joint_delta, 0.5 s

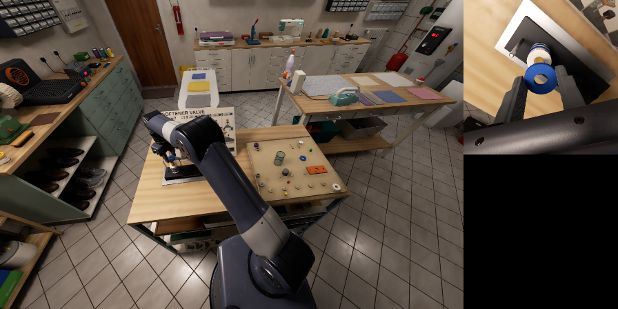R joints -37 60 45 1 74 -19, 561 375 161, 2 3 -100, 82 -58 0, 38. Torso joints 591. Base. Head -8 49. Camera 19 144 754, 65 -10 -75, -15 -99 0

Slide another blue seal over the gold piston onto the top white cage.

R497512497500491503490 B500500500 E499500
